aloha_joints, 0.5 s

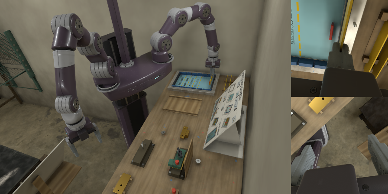R joints 43 21 14 111 0 34 -43, 322 -432 297, 0 0 -100, 0 -100 0, 94. L joints 81 48 32 85 1 15 39, 126 571 92, 1 1 -100, 86 51 1, 2. Torso joints 893. Base. Camera 956 -471 904, -71 39 -59, 57 81 -15
[1.405, 0.831, 0.556, 1.485, 0.022, 0.262, 0.679, 0.02, 0.751, 0.362, 0.250, 1.929, -0.001, 0.601, -0.750, 1.00, 0.893, 0.000, 0.000, 0.000]

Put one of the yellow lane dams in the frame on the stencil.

[1.675, 0.722, 0.664, 1.666, 0.011, 0.087, 0.421, 0.00, 0.751, 0.362, 0.250, 1.929, -0.001, 0.601, -0.750, 1.00, 0.893, 0.000, 0.000, 0.000]
